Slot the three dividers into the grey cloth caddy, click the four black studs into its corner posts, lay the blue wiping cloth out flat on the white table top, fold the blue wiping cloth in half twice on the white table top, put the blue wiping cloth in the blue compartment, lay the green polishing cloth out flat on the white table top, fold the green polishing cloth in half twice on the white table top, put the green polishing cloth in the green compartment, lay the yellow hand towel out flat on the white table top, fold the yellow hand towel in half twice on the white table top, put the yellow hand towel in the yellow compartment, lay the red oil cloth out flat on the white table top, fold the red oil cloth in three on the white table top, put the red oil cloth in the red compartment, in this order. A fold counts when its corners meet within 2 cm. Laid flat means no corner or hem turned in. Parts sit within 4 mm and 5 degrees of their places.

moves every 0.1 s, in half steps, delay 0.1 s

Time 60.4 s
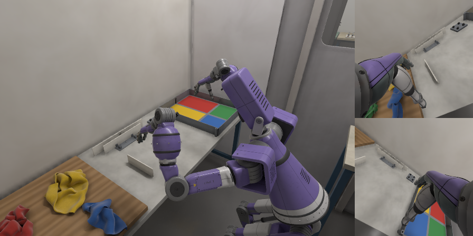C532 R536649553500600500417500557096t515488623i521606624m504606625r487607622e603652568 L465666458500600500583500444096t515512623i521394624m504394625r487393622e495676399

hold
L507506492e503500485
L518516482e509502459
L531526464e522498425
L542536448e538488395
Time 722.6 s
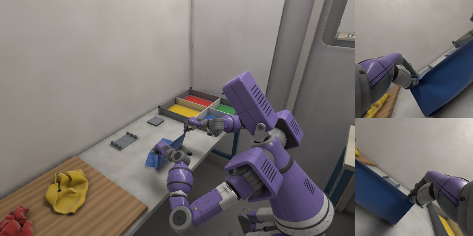C532 R508703542444579526429438533000t514542625i524550626m504550625r487547621e619701552 L468704489459579545553561441000t517458623i521445625m504453626r487453622e501700379

R463448529496500491500 L461450529492500493500e473464543
R468444530496500493500 L463444527495500495500
R468444530496500491500 L465442526495500495500
R465446526496500491500 L463442527492500493500
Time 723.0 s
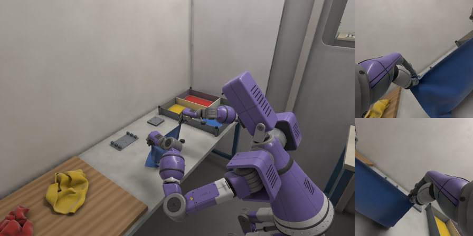C532 R500692548450583523425444535000t514542625i524550626m504550625r487547621e609692554 L460693495463583541556555438000t517458623i521445625m504453626r487453622e495693389

R465446526496500493500 L463444529492500493500
R466448530496500493500 L463446529492500493500
R466448530496500491500 L465446526493500495500
R464450531496500493500 L464448524493498495500
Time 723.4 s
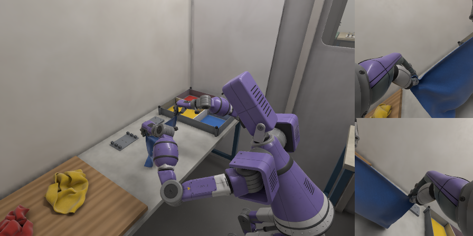C532 R492680554456587520421451537000t514542625i524550626m504550625r487547621e599683553 L452681501468587536558548435000t517458623i521445625m504453626r487453622e492684401

R470460523497500495500 L470460521495498495500
R481472517499500496500 L479474515497500497500
R490484508500500498500 L489484507
L496494501
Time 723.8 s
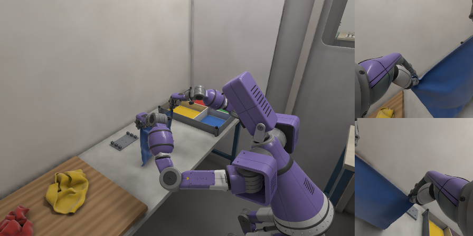C532 R486672559460590518418456537000t514542625i524550626m504550625r487547621e591675551 L446672506471590532560543433000t517458623i521445625m504453626r487453622e491677411

R500500500
hold
hold
hold
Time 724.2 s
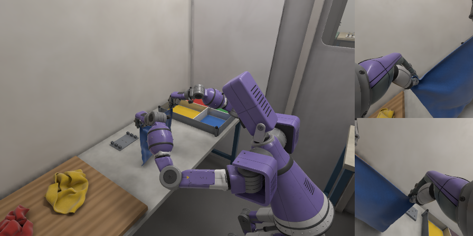C532 R486671560460590518418456538000t514542625i524550626m504550625r487547621e590675550 L446671506471590532560544433000t517458623i521445625m504453626r487453622e491676411

hold
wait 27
R497490503500500502500e500490502 L496490501500500502500
R493478506503500505500 L491478504503500505500e500488500
R488464509504500509500 L485466507508500508500
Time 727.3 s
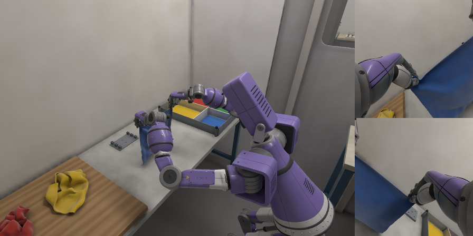C532 R485670560459589519419455538000t514542625i524550626m504550625r487547621e590674551 L445670506470590533560544433000t517458623i521445625m504453626r487453622e490676411

R480456513507500513500 L482458512510500510500
R477458515507500513500 L477460517512500510500
R474458520507500515500 L474458520513500511500
R468470523508502517500 L470470521513498511500
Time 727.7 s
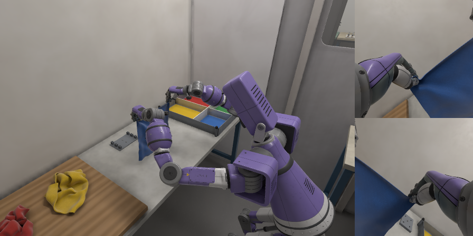C532 R480660563451584523423446535000t514542625i524550626m504550625r487547621e588671550 L440661510464584540556554437000t517458623i521445625m504453626r487453622e491673413

R467482526508502517500 L466482524513498511500
R465494526507502515500 L465494526511498512500
R463500529507502515500 L463498529511498512500
R463502529507502515500 L463500529511496512500
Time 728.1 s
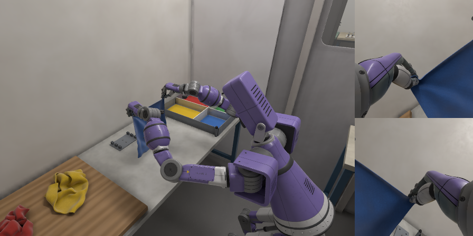C532 R472657569443577528430436533000t514542625i524550626m504550625r487547621e584671547 L433657515457577547552564443000t517458623i521445625m504453626r487453622e491673418

R463500529507502515500 L465498528513496511500
R463498527507502515500 L463500529513498511500
R465498526507504515500 L461502529511498512500
R461500529507504515500 L459502530511498512500
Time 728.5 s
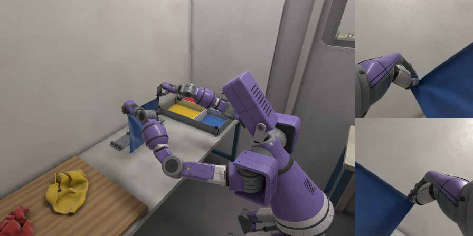C532 R464656575435569532438428531000t514542625i524550626m504550625r487547621e579672543 L424657522450569552548572450000t517458623i521445625m504453626r487453622e493674425

R462502531507502515500 L459500528513498511500
R465504528507502515500 L463504527512498510500
R470510523507502513500 L468512523510496510500
R481518515 L481518515
